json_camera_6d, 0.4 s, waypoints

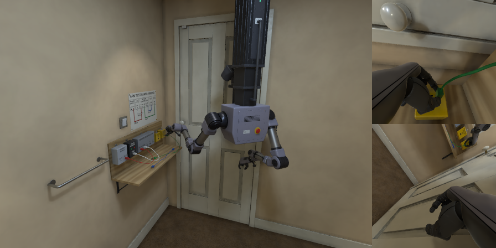R 540 420 1871, 6 78 63, -93 -19 32, 15, tips 14 25 124, 22 67 126, 5 43 74, -11 40 66, -27 38 59. L -200 106 1995, -71 57 41, -14 46 -88, 3, tips 15 -32 124, 21 -57 125, 5 -45 63, -12 -43 56, -28 -40 51. Base. Camera 1532, 0 -97 -24
{"right": {"position": [0.540, 0.420, 1.871], "rotation": [-0.367, 0.601, -0.710, -0.928, -0.186, 0.322], "gripper": 0.015, "thumb": [0.014, 0.025, 0.124], "index": [0.022, 0.067, 0.126], "middle": [0.005, 0.043, 0.074], "ring": [-0.011, 0.040, 0.066], "little": [-0.027, 0.038, 0.059]}, "left": {"position": [-0.200, 0.106, 1.995], "rotation": [0.693, 0.680, 0.241, -0.142, 0.456, -0.878], "gripper": 0.003, "thumb": [0.015, -0.032, 0.124], "index": [0.021, -0.057, 0.125], "middle": [0.005, -0.045, 0.063], "ring": [-0.012, -0.043, 0.056], "little": [-0.028, -0.040, 0.051]}, "base": [0.000, 0.000, 0.000]}

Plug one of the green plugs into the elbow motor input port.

{"right": {"position": [0.540, 0.420, 1.872], "rotation": [-0.367, 0.601, -0.710, -0.928, -0.186, 0.322], "gripper": 0.015, "thumb": [0.014, 0.025, 0.124], "index": [0.023, 0.068, 0.126], "middle": [0.005, 0.043, 0.074], "ring": [-0.011, 0.040, 0.066], "little": [-0.027, 0.038, 0.059]}, "left": {"position": [-0.204, 0.105, 1.997], "rotation": [0.690, 0.678, 0.253, -0.134, 0.464, -0.876], "gripper": 0.000, "thumb": [0.017, -0.046, 0.119], "index": [0.020, -0.043, 0.120], "middle": [0.005, -0.045, 0.063], "ring": [-0.012, -0.043, 0.056], "little": [-0.027, -0.040, 0.052]}, "base": [0.000, 0.000, 0.000]}
